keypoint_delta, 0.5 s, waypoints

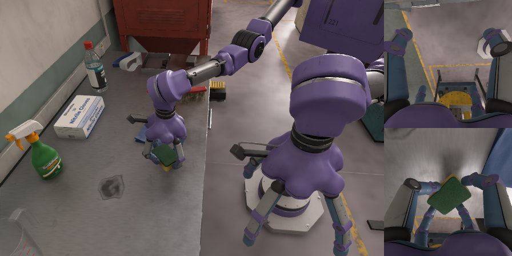R -86 643 569, -6 100 -3, 77 6 64, 55, tips 0 -37 179, 55 0 179, 0 38 180, -54 0 179. L 199 450 263, 7 100 -5, -58 8 81, 195, tips 0 110 179, 110 0 179, 0 -110 179, -110 0 179. Camera 702, 1 67 74, 100 -1 0

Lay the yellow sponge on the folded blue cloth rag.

R481471540503502525496500481t500502499i498500500m500497499r502500500 L500500500
